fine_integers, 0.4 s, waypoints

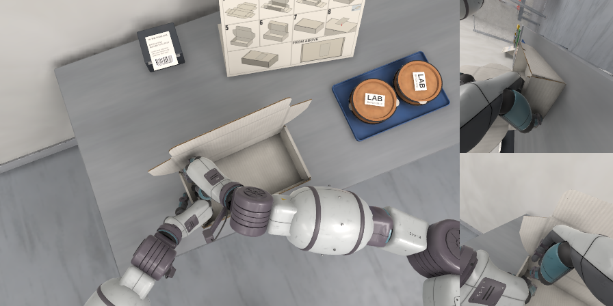R 820 61 142, 5 26 -97, 97 21 10, 13, tips 21 42 153, 30 75 155, 6 74 155. L 803 91 34, 62 1 -78, -6 100 -4, 11, tips 21 -43 152, 31 -74 154, 6 -74 153. Base. Camera 706 6 1079, 17 -6 -98, -33 -94 0
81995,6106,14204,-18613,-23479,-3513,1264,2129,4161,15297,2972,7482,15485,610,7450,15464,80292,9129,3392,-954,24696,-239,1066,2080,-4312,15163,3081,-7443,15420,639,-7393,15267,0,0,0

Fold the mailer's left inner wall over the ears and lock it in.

82272,9804,12602,-18746,-23458,-3577,1237,2141,4135,15303,2970,7478,15486,611,7440,15390,80263,9421,3370,-988,23920,-59,0,2485,-6289,14464,2877,-5668,14722,645,-6968,15094,11,0,2
